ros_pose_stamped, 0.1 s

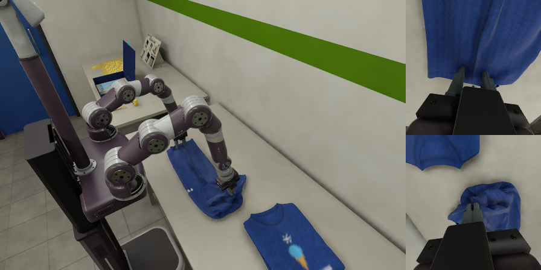R 471 -287 130, 21 -5 -98, -98 1 -21, 4. L 470 259 18, 0 0 -100, -100 2 0, 40. Base. Camera 31 -840 1034, 38 68 -63, 85 -52 -5
right_pose: {position: {x: 0.4705, y: -0.2870, z: 0.1301}, orientation: {x: -0.696, y: 0.709, z: -0.093, w: 0.059}}
right_gripper: {position: 0.0041}
left_pose: {position: {x: 0.4699, y: 0.2594, z: 0.0179}, orientation: {x: 0.701, y: -0.713, z: 0.001, w: 0.000}}
left_gripper: {position: 0.0397}
base: {forward: 0.0000, left: 0.0000, turn_left: 0.000}

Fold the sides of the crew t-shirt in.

right_pose: {position: {x: 0.4706, y: -0.2869, z: 0.1301}, orientation: {x: -0.696, y: 0.709, z: -0.093, w: 0.058}}
right_gripper: {position: 0.0000}
left_pose: {position: {x: 0.4700, y: 0.2600, z: 0.0175}, orientation: {x: 0.701, y: -0.713, z: 0.000, w: 0.001}}
left_gripper: {position: 0.0381}
